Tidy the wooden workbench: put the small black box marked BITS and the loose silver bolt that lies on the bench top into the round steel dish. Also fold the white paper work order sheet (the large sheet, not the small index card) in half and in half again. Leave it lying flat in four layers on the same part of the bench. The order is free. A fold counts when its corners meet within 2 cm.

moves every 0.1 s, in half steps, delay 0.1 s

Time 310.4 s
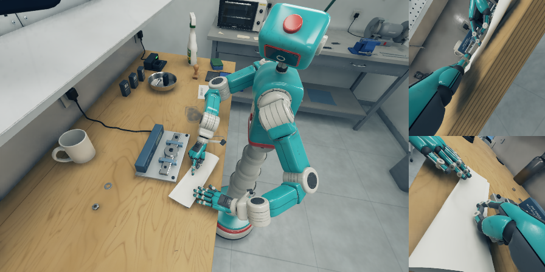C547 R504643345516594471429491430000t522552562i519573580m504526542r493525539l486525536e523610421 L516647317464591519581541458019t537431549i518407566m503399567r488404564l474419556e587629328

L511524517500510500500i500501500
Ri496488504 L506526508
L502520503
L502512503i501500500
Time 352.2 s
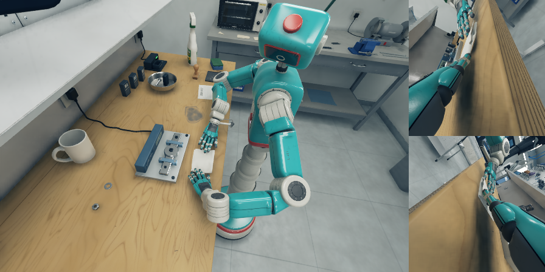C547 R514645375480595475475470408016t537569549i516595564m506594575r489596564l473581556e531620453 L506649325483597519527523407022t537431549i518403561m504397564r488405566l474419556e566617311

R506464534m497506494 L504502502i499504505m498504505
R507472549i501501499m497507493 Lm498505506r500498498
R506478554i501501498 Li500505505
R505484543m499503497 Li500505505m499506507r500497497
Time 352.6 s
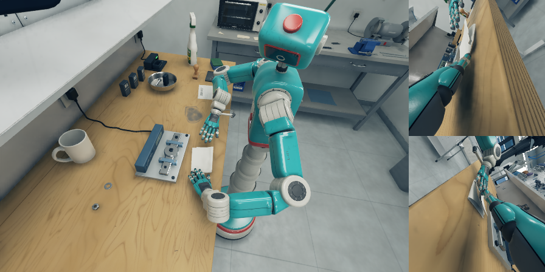C547 R514638383480595475475471408019t537569549i517595564m503600569r489596564l473581556e532615461 L507649325482597519527524407021t537431549i517404562m503397565r488404565l474419556e566617311

R503490522 Li501505505m499506507
Ri500501499 Li501505506
R503500501i500501499 Lm499506507
Lm499507507
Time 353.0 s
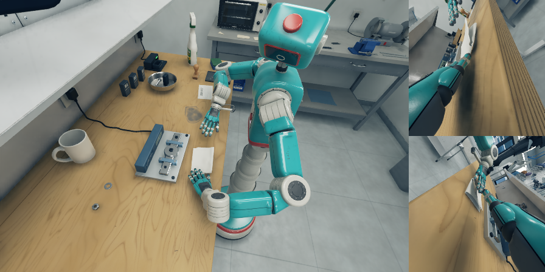C547 R515637386480595475475471408020t537569549i518595564m503601567r489596564l473581556e533613464 L507649325482596520527524407021t537431549i517404563m503397566r488404564l474419556e566617311

Ri500501499 Li501506506
R503500498 Lm499507508
R505500465503498493500 Lm499507508
R511500427505496489500 Li502506506m499508508
R515502405507496486500 Lm499506506
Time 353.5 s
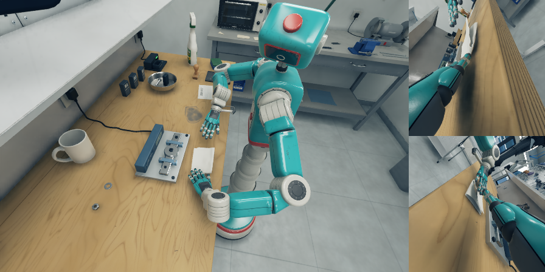C547 R516638379484596477475474407020t537569549i518596563m503601567r489596564l473581556e529614456 L507649325482596520528524407020t537431549i517405563m503398567r488403564l474419556e566617311

R516504402507498486500
R514512413505498489500 Li502506506m498508507
R512522432503498491500e490504429 Lm498508508
R510534462501498494500 Li502506507m498509508
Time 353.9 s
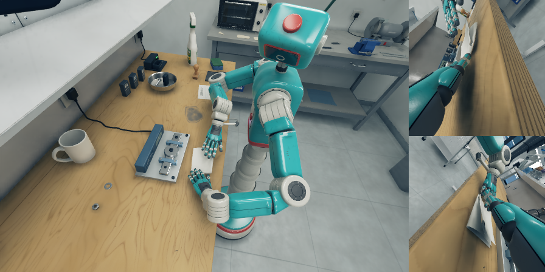C547 R518641360494598481475480405020t537569549i518596563m503601567r489596564l473581556e524616437 L506649325482596520527524407020t537431549i517405563m503398566r488403564l474419556e566617311

R505540487
R503538498 Li502507507m498509509
R504530502
R502516503 Li502506506
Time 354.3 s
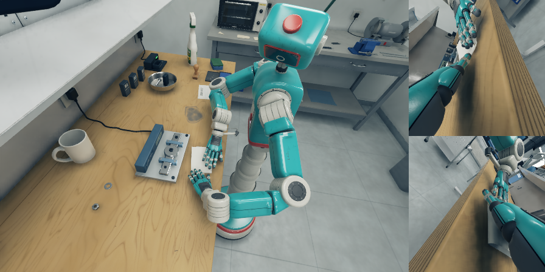C547 R519648358494598481475480405021t537569549i518596563m503604564r489596564l473581556e526619435 L507648325482596520527524407020t537431549i517405564m502399567r488403563l474419556e566617311

Li502506506
R500490500m499496505r500498502 Lm499508508
R502472503m499495505 Li503506506
R505466525m499496504
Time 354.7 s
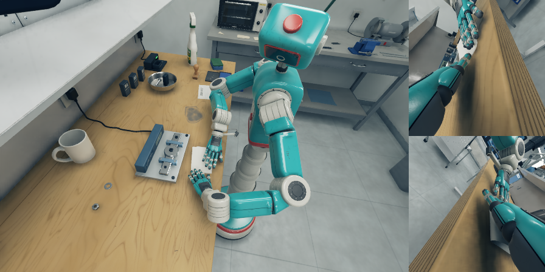C547 R519646358494598480475480405020t537569549i518596563m503601567r489595564l473581556e526619436 L506649325482596520528525407020t537431549i517405564m503398567r488403563l474419556e566617311

R508472550m500499501 Lm499509509
R508496548m500501499 Li502507507
R507524529
R503532512
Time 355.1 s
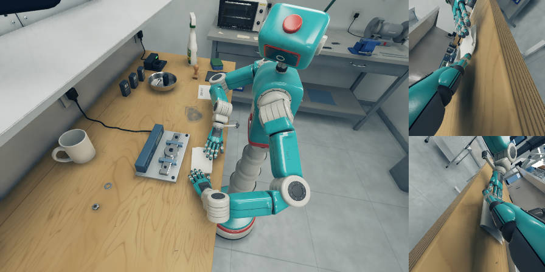C547 R520645366494598481475480405020t537569549i518596563m503601568r489595564l473581556e527618443 L506648325482596520528525407020t537431549i517405564m503399567r488403563l474419556e566617311

R502526506
R504516502
R503506501m500498503
R502490499
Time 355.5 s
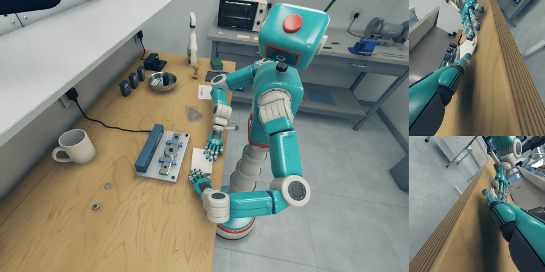C547 R520648367494598480475479405022t537569549i518596563m502604563r488597562l473581556e528620444 L507648325482596520528525407019t537431549i517406564m503399567r488403563l474419556e566617311

R501472502m501496506
R504464524 Li503506506
R508468548m500499501 Lm499509508
R508496548m500500499
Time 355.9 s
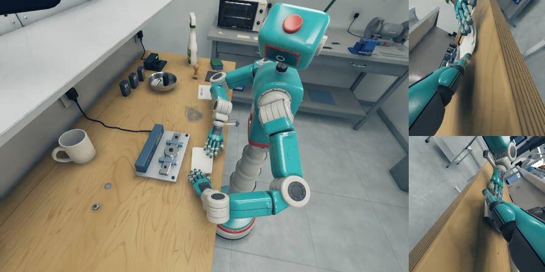C547 R520643371494598481475480405020t537569549i518596563m503600569r489595564l473581556e527617448 L506649325482596520527525407020t537431549i518405564m503399567r488403563l474419556e566617311

R507526529m500500499
R505536511m500499500 Li503507505
R502528503m500502497
R503518501m501499500
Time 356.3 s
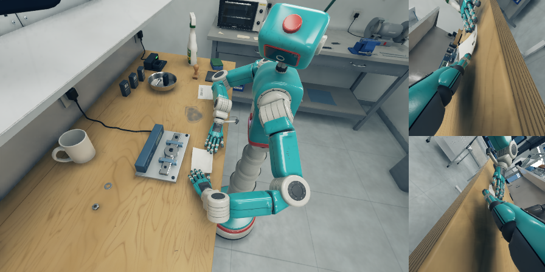C547 R521648375494598480475479405021t537569549i518596563m502603566r489595564l473581556e530619452 L506648325482596520528525407019t537431549i518406564m503399567r488403563l474419556e566617311

R503508501m501499501 Li503507506
R502490499m502497502 Li503506506
R502472499m502497503
R502452503m501498501
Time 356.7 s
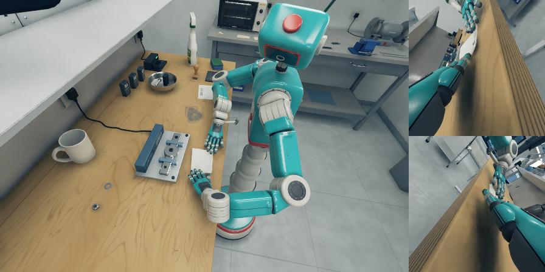C547 R521646375494598480475480405020t537569549i518596563m503601568r489595564l473581556e529619452 L506649325482596520528525407019t537431549i518406564m503399567r488403563l474419556e566617311

R499438513m500499500e481456508
R492446542m499499500
R487462569 Li502506507
R491478557m500503496 Lm499509509
